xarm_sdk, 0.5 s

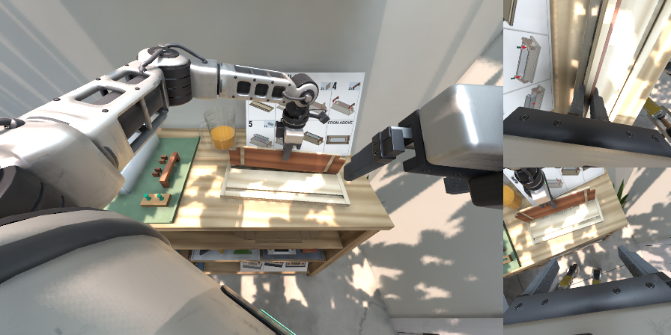R 314 -58 318, 38 14 -91, 34 -94 0, 110. L 511 143 97, -2 3 -100, -90 -43 1, 12. Base. Head 30 48. Camera 109 40 480, 58 34 -74, 50 -87 0
right.set_servo_cartesian([313.5, -57.6, 318.2, 179.9, -23.9, 20.2])
right.set_gripper_position(850)
left.set_servo_cartesian([511.2, 143.3, 97.3, 179.5, 1.9, -64.8])
left.set_gripper_position(90)
base.move(0.0, 0.0, 0.0)
head.move(30.1, 48.0)

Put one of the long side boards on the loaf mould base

right.set_servo_cartesian([313.2, -57.6, 318.2, 179.9, -23.9, 20.2])
left.set_servo_cartesian([513.0, 148.4, 95.0, 180.6, 2.0, -64.6])
left.set_gripper_position(0)
